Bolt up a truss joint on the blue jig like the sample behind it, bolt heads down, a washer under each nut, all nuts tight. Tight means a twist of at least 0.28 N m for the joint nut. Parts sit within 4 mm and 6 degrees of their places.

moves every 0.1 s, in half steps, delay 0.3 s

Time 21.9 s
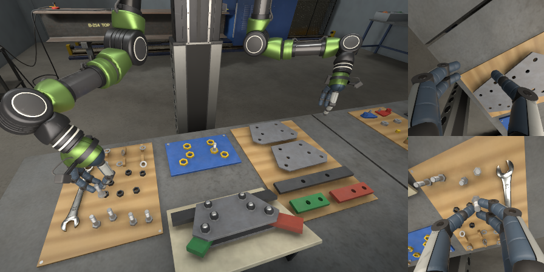C539 R438607332500600499400500499001t500490645i512512647m488506646e445546417 L634600428500600501467501405055t500537646i512464646m488464646e560551478

R601500600498508503500
R601500600500508503500
R599500598500508503500
R599500598499508502500
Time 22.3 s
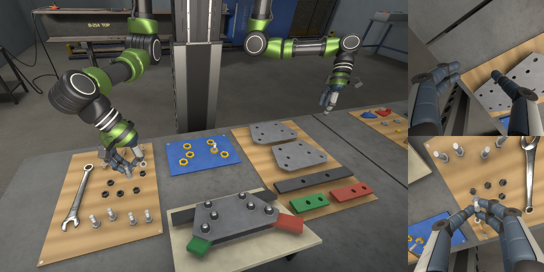C539 R454606347498600498400498502000t500491645i512512647m488505645e452550436 L634600428500600501467501405055t500537646i512464646m488464646e560551478

R602498598499508502500
R602498598499506502500
R602500598499506502500
R597514592499506502500
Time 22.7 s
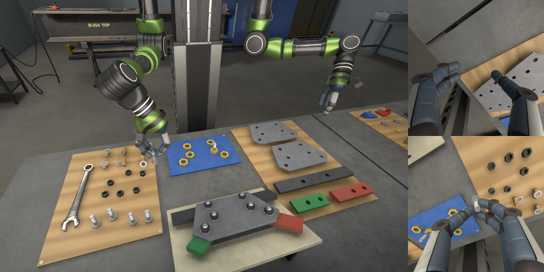C539 R470606362495600498400495507000t500491645i512512647m488505645e453550453 L634600428500600501467501405055t500537646i512464646m488464646e560551478

R586530582499506502500
R563550560
R539564538
R518554520500502497500
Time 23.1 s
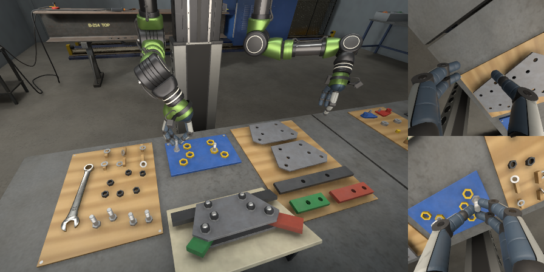C539 R484606375493600498401493510000t500491645i512512647m488505645e450549462 L634601428500600501467501405055t500537646i512464646m488464646e560551478

hold
hold
hold
hold
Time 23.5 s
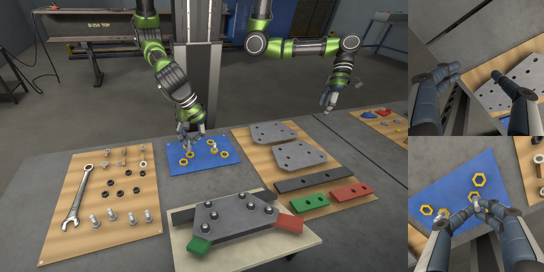C539 R493615383493600498401493512000t500491645i512512647m488505645e446548466 L634601428500600501467501405055t500537646i512464646m488464646e560551478

hold
R501508498497510500500
R504518498496518499500
R503520500496518499500
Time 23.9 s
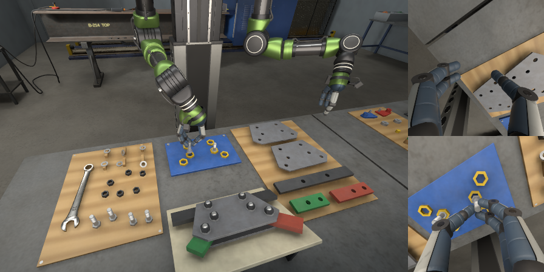C539 R493616383493600497401494512000t500491645i512512647m488505645e446548466 L634601428500600501467501405055t500537646i512464646m488464646e560551478

R502516501
R499508502497502500500
R499506502
R500504503498500499500
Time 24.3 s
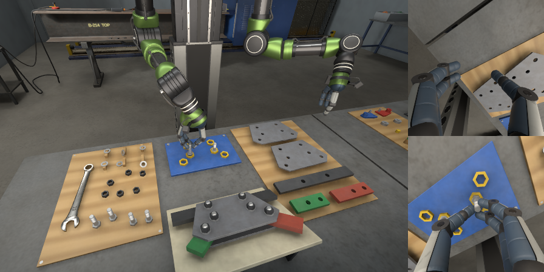C539 R493619383493600496402494520000t500491645i512512647m488505645e445548466 L634601428500600501467501405055t500537646i512464646m488464646e560551478

R502504504500506500500
R499502504500502500500
R496502505500496500500
R495502504500496500500
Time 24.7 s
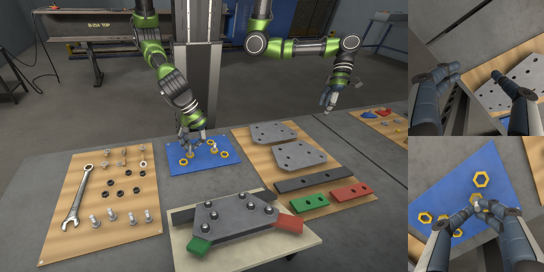C539 R494620383493600495402494521000t500491645i512512647m488505645e445548466 L634601428500600501467501405055t500537646i512464646m488464646e560551478

R496504502500500500500
R499504502
R499504502
hold
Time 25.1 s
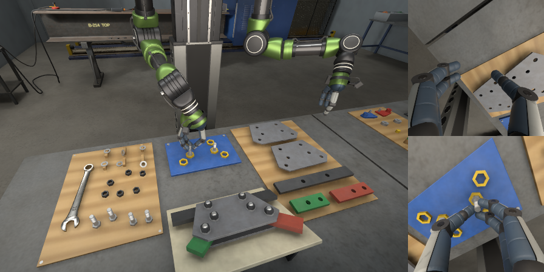C539 R493621384493600496402494520000t500491645i512512647m488505645e445548467 L634601428500600501467501405055t500537646i512464646m488464646e560551478

hold
R499500502
hold
hold
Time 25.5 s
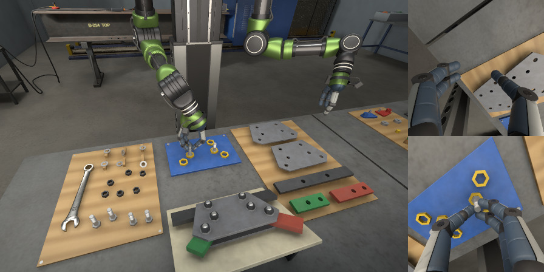C539 R493621383493600496402494521000t500491645i512512647m488505645e445548467 L634601428500600501467501405055t500537646i512464646m488464646e560551478

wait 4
R498502503t500502499i500496499
Rt500499500i500499500
Rt500498500i500502500m500502500
Rt500497500i500503500m500503500
Rt500497500i500504500m500505500
Rt500492500i500508500m500510501
Rt500490500i500509499m500512501
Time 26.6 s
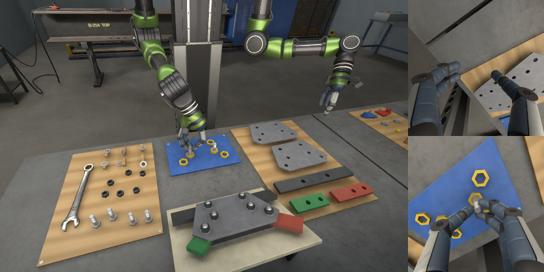C539 R493622384493600496402494521004t500489645i512514647m488506645e444548467 L634601428500600501467501405055t500537646i512464646m488464646e560551478

Ri500505499m500510501
Rm500507501
hold
R497480500
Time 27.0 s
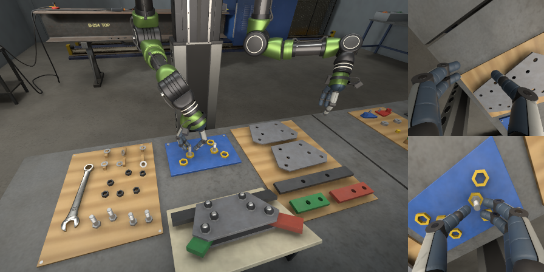C539 R493622384493600496402494521021t500480645i512521647m488516646e444548467 L634601428500600501467501405055t500537646i512464646m488464646e560551478

R496448499
R484426484
R465426460501500498500
R443444432501498498500
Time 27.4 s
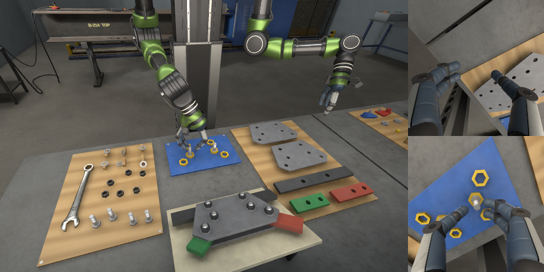C539 R493620384493600496402494521026t500478645i512522646m488521646e444548467 L634601428500600501467501405055t500537646i512464646m488464646e560551478

R427468410502498497500
R416486398502496497500
R411492394502496497500
R408494395
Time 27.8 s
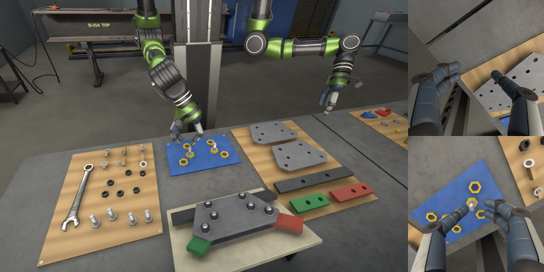C539 R488610377494600496402495521026t500478645i512522646m488521646e447548466 L634600428500600501467501405055t500537646i512464646m488464646e560551478

R407496396501496498500
R409496397501496498500
R409498397502496497500 L498498503
R411498397
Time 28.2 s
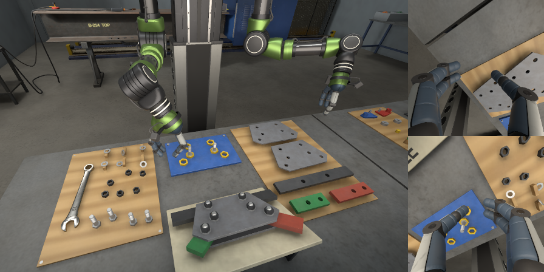C539 R474609360496600497402497519026t500478645i512522646m488521646e453550453 L634601428500600501467501405055t500537646i512464646m488464646e560551478

R411498397502496497500
R410498399
R409498397501496498500
R416504405501498498500
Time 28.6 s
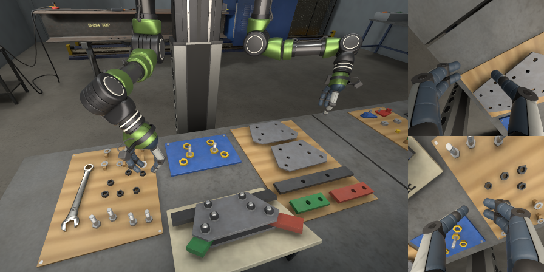C539 R459609341498600499401499516026t500478645i512522646m488521646e452549431 L634600428500600501467501405055t500537646i512464646m488464646e560551478

R425516416501498498500
R444522440
R466516465
hold
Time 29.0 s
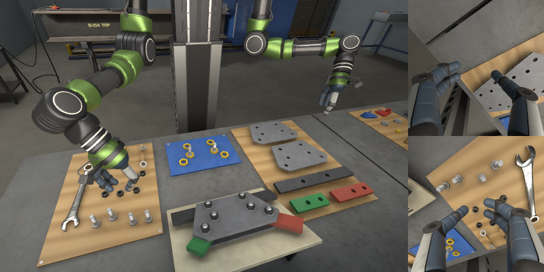C539 R447609327500600500401500515026t500478645i512522646m488521646e448545416 L634600428500600501467501405055t500537646i512464646m488464646e560551478

hold
hold
hold
hold
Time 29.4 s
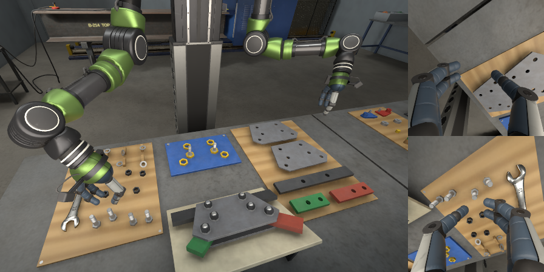C539 R441612321500600500401500514026t500478645i512522646m488521646e444541407 L634600428500600501467501405055t500537646i512464646m488464646e560551478

hold
hold
R500498500
R502498501
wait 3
R499516502
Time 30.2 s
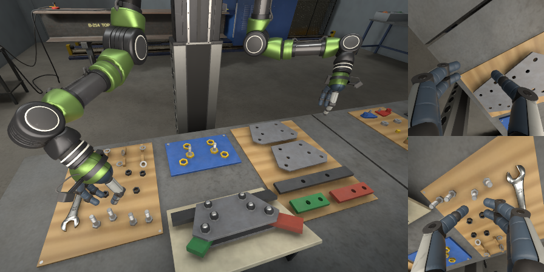C539 R441612321500600500401500514026t500478645i512522646m488521646e444541406 L634600428500600501467501405055t500537646i512464646m488464646e560551478

R500532500
R500544500
R502546501
R502542501
R502534501
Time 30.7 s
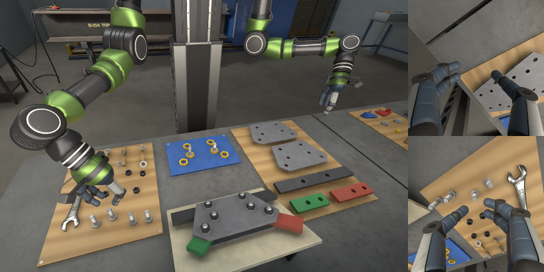C539 R441614321500600500401500515026t500478645i512522646m488521646e444541406 L634600428500600501467501405055t500537646i512464646m488464646e560551478

R502522501
hold
hold
hold
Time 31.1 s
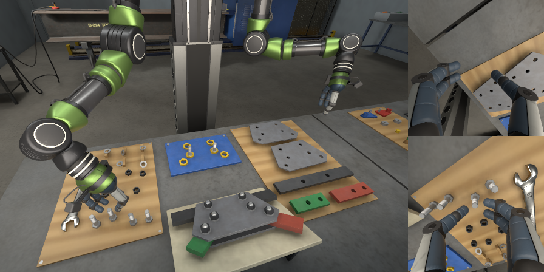C539 R441621320500600500401500514026t500478645i512522646m488521646e443539403 L634600428500600501467501405055t500537646i512464646m488464646e560551478

hold
Rt500505500i500496500m500496500
hold
Rt500505500i500496500m500495500
Rt500505500i500496500m500495500
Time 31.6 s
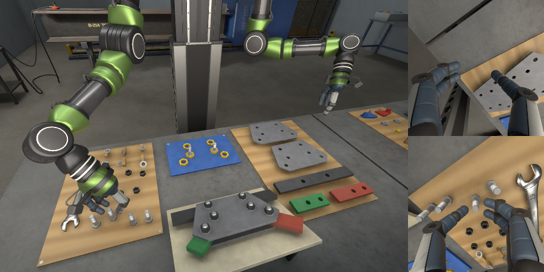C539 R442623320500600500401500514024t500479645i512521646m488520646e443539403 L634600428500600501467501405055t500537646i512464646m488464646e560551478

Rt500505500i500496500m500495500
Rt500505500i500496500m500495500
Rt500505500i500496500m500495500
Rt500505500i500496500m500495500
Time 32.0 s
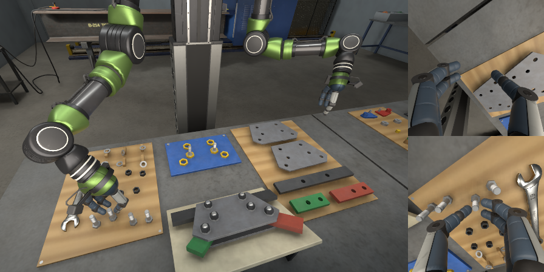C539 R442623320500600500401500514012t500486646i512516646m488514646e443539403 L634600428500600501467501405055t500537646i512464646m488464646e560551478

Rt500505500i500496500m500495500
Rt500500499i500501500m500495500
Rt500502499i500499500m500499500
Rt500505498i500496499m500498499
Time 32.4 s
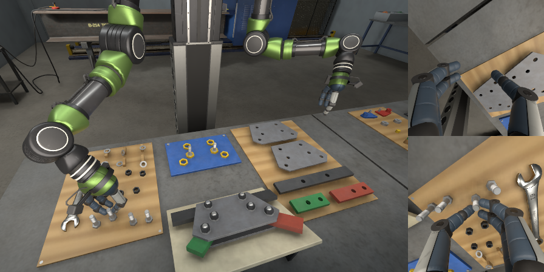C539 R442623320500600500401500514003t500490646i512513647m488508647e443539403 L634600428500600501467501405055t500537646i512464646m488464646e560551478

Rt500506498i500494498m500498498
hold
R499490502
R500478503i500494498
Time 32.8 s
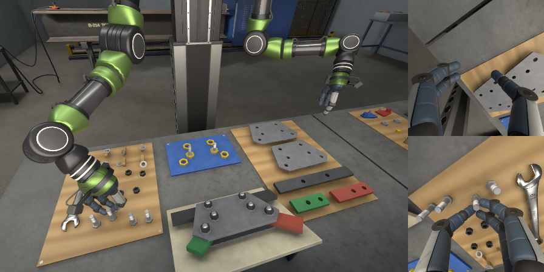C539 R442623320500600500401500514000t500492645i512513647m488505646e443539403 L634600428500600501467501405055t500537646i512464646m488464646e560551478

R500456503
R500432503
R512420514500496500500
R531422539500492500500
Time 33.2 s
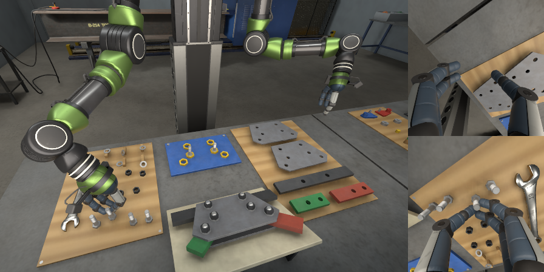C539 R442621320500600500401500514000t500492645i512513647m488504645e443539403 L634600428500600501467501405055t500537646i512464646m488464646e560551478

R555440567500486500500
R575464591499482502500
R586482603499480502500
R591494610499480502500
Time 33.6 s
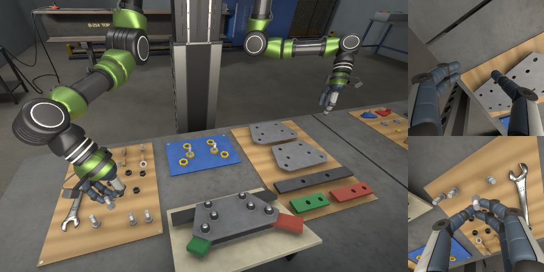C539 R444610323500600500401500512000t500492645i512513647m488504645e445542408 L634600428500600501467501405055t500537646i512464646m488464646e560551478

R593498611499480502500
R594498612499478502500
R595498610499478502500
R594498609499478502500
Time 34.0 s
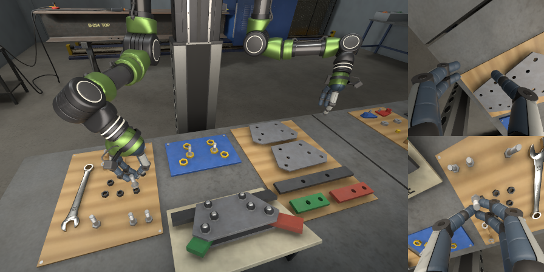C539 R459607341498600498400498500000t500492645i512513647m488504645e452549428 L634600428500600501467501405055t500537646i512464646m488464646e560551478

R592498608499478502500
R591498610499478502500
R591498610497478500500t500503499i500493497
R591498610498480499500
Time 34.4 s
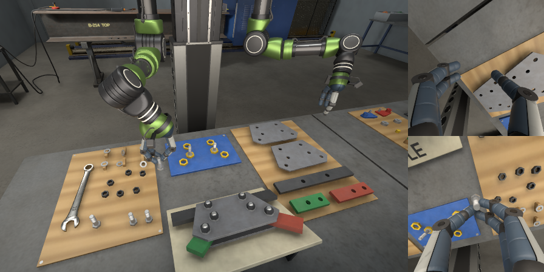C539 R475606358497600497401497488000t500492645i512513647m488504645e454551444 L634600428500600501467501405055t500537646i512464646m488464646e560551478

R590498611498480499500
R590502611498480499500
R589502613498478499500
R589502613497478500500
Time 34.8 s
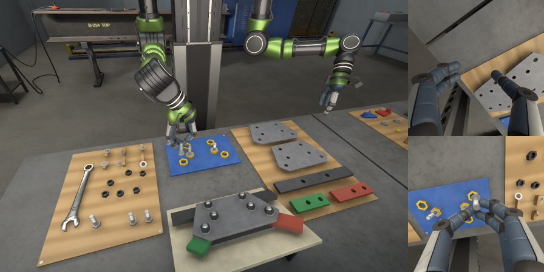C539 R488606373496600495403495478000t500492645i512513646m488504645e452550454 L634600428500600501467501405055t500537646i512464646m488464646e560551478

R585506608500480500500
R579518599500482500500
R562536579500484500500
R539558552
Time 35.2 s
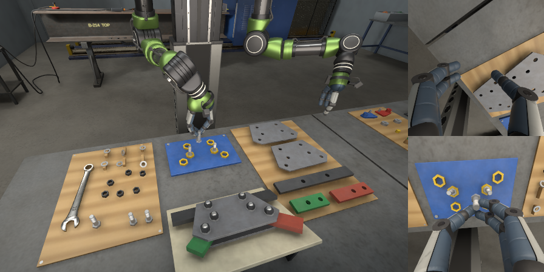C539 R502607391496600494406494467000t500492645i512513646m488504645e445549463 L634600428500600501467501405055t500537646i512464646m488464646e560551478

R517560527500494497500
R506542512
hold
hold
